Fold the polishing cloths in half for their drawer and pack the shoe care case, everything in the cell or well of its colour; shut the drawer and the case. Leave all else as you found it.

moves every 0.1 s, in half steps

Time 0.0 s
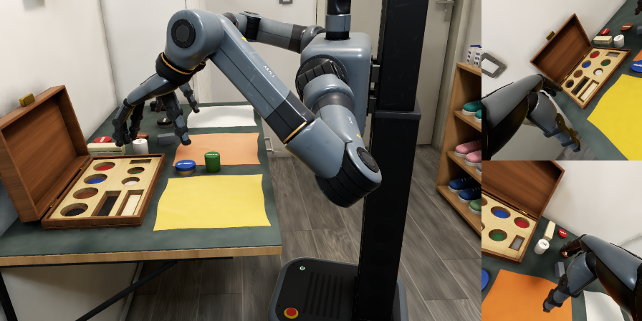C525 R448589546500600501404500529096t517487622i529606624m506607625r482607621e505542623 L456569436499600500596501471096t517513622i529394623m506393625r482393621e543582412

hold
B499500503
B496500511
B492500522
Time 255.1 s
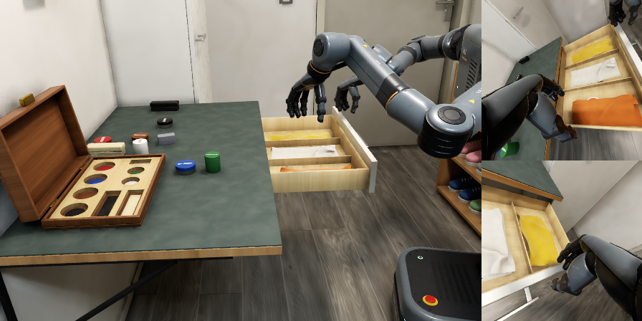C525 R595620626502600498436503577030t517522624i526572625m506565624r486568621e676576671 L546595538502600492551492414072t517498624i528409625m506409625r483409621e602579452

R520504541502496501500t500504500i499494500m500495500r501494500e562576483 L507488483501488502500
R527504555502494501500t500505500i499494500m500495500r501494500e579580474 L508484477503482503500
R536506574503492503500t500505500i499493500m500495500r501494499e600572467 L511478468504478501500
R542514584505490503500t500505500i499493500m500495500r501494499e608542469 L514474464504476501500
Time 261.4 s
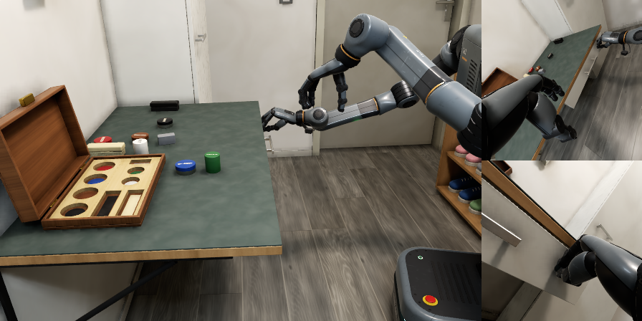C525 R517642641425565516437424513000t515544622i524550624m506550624r487551621e654613640 L553583521499600500583501444072t517498624i528409625m506409625r483409621e615573436

R548484507500504494500
R564474507498504493500e570538487
R570468510498504493500e567506528
R566468509497506489500
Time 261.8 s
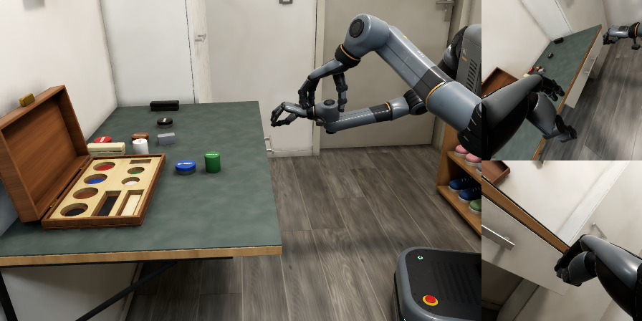C525 R528638642429568516434427516000t515544622i524550624m506550624r487551621e668620640 L553583520499600500583501444072t517498624i528409625m506409625r483409621e616573436

R564468509496506484500
R567456512495506480500
R571442513492506475500
R569434512491506471500
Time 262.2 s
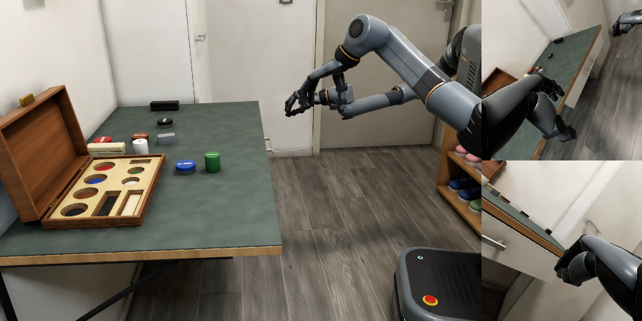C525 R545627645440578516425438522000t515544622i524550624m506550624r487551621e678607657 L553583521499600500583501444072t517498624i528409625m506409625r483409621e615573436

R567434514490508468500e527394571
R569432514490508468500
R571430513492508469500
R571430513492508469500
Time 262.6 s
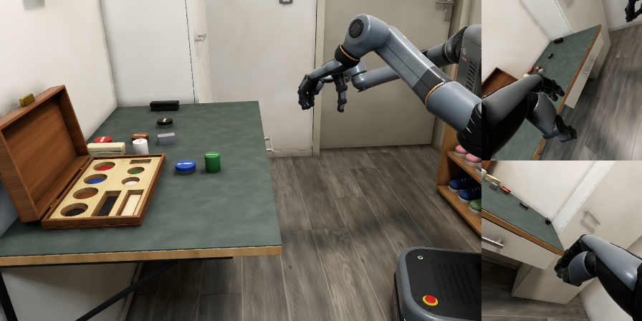C525 R560612648460591512414458530000t515544622i524550624m506550624r487551621e685585669 L553583521499600500583501444072t517498624i528409625m506409625r483409621e615573436

R569428514490508468500
R570430517490508468500
R570434517492508469500e538376504 Le500498500
R567438512491508471500e537378493
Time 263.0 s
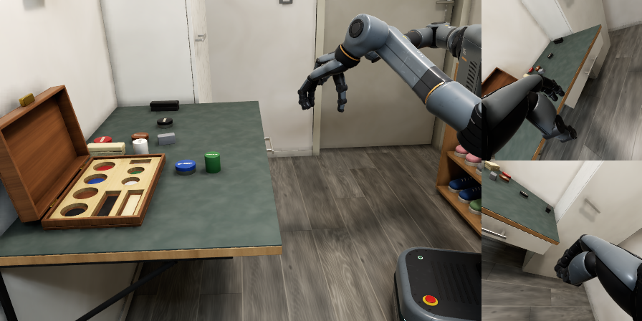C525 R576598651481598507409480537000t515544622i524550624m506550624r487551621e693560673 L553583521499600500583501444072t517498624i528409625m506409625r483409621e615573436

R560442508490506475500e533408486
R548452507494506478500e523450490
R538462506494504482500e512484495
R527472507497504487500
